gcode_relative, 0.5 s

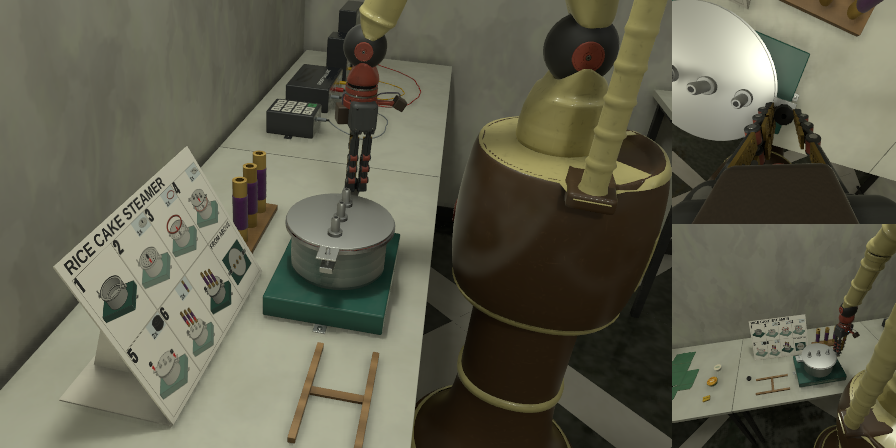R 417 75 177, 0 0 -100, 48 -88 0, 29. Base. Camera 141 1211 760, 22 -83 -51, -95 -30 6

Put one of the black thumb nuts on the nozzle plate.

G91 G1 X0.2 Y2.8 Z-0.1 A0.0 B-0.2 C-42.8 S0.0
